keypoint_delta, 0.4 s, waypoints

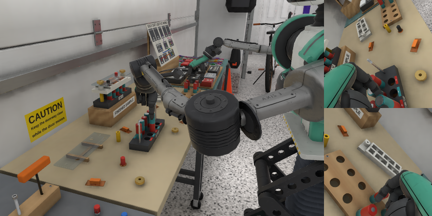R 178 366 1250, 0 100 0, -100 0 1, 17, tips 15 24 124, 15 69 125, 7 44 74, -10 40 66, -21 39 60. L -36 357 801, 1 100 -1, -1 -1 -100, 6, tips 17 -32 124, 16 -61 125, 6 -45 63, -10 -43 56, -22 -41 51. Base. Camera 1298, 0 38 92, 100 0 0

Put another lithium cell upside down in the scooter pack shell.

R499515499495500500504500500t500500500i500500500m499499500r500500500l500500500 L498513501500499506500499494t503473489i504528487m500501501r500501500l501501501 B500500500
